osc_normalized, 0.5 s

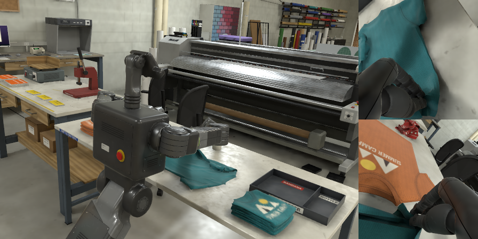R 609 161 62, 11 26 -96, 36 89 28, 0, tips 15 42 126, 20 55 127, 2 48 126, -12 47 122, -27 49 109. L 352 161 61, -5 24 -97, -17 95 25, 0, tips 13 -41 125, 17 -54 126, 4 -52 125, -13 -47 122, -28 -49 109. Base. Camera -770 -941 778, 71 63 -31, 68 -74 6

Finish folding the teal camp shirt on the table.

[-0.001, -0.065, -0.142, -0.110, 0.057, -0.119, 0.99, 0.000, 0.000, 0.000, 0.000, 0.000, 0.000, 0.000, 0.000, 0.000, 0.000, 0.000, 0.000, 0.000, 0.000, 0.000, -0.001, -0.075, -0.146, -0.068, -0.020, 0.006, 1.00, 0.000, 0.000, 0.000, 0.000, 0.000, 0.000, 0.000, 0.000, 0.000, 0.000, 0.000, 0.000, 0.000, 0.000, 0.000, 0.000, 0.000, 0.000]
